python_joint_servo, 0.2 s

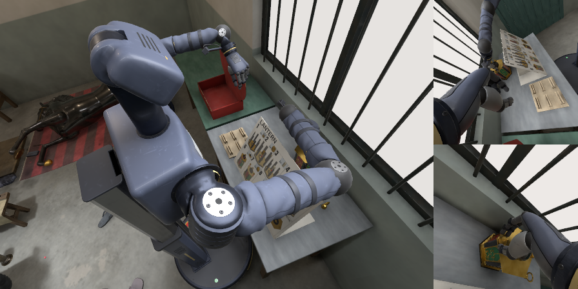R joints 72 12 -94 80 36 -82 90, 607 -23 954, -1 -7 -100, 96 -27 1, 24, tips 15 25 124, 24 63 126, 6 66 125, -9 41 58, -22 40 53. L joints 83 71 -81 97 125 -75 -68, 471 297 1127, 0 -7 -100, -1 100 -7, 7, tips 16 -31 125, 16 -62 126, 7 -44 74, -10 -40 66, -21 -39 60. Torso joints 813. Base. Camera 52 -373 1733, 21 57 -79, 85 -51 -14
right.servo_j([1.258, 0.212, -1.644, 1.389, 0.625, -1.425, 1.578])
right.gripper.move(0.024)
right.move_thumb(0.015, 0.025, 0.124)
right.move_index(0.024, 0.063, 0.126)
right.move_middle(0.006, 0.066, 0.125)
right.move_ring(-0.009, 0.041, 0.058)
right.move_little(-0.022, 0.040, 0.053)
left.servo_j([1.443, 1.235, -1.406, 1.688, 2.187, -1.316, -1.188])
left.gripper.move(0.007)
left.move_thumb(0.016, -0.031, 0.125)
left.move_index(0.016, -0.062, 0.126)
left.move_middle(0.007, -0.044, 0.074)
left.move_ring(-0.010, -0.040, 0.066)
left.move_little(-0.021, -0.039, 0.060)
torso.move(0.813)
base.move(0.000, 0.000, 0.000)

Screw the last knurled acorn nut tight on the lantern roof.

right.servo_j([1.285, 0.340, -1.671, 1.477, 0.703, -1.105, 1.179])
right.gripper.move(0.015)
right.move_thumb(0.015, 0.030, 0.124)
right.move_index(0.024, 0.058, 0.126)
right.move_middle(0.006, 0.061, 0.125)
right.move_ring(-0.010, 0.040, 0.066)
right.move_little(-0.022, 0.039, 0.060)
left.servo_j([1.442, 1.236, -1.406, 1.686, 2.188, -1.317, -1.191])
left.gripper.move(0.006)
left.move_thumb(0.016, -0.030, 0.125)
left.move_index(0.017, -0.063, 0.126)
left.move_little(-0.021, -0.039, 0.059)
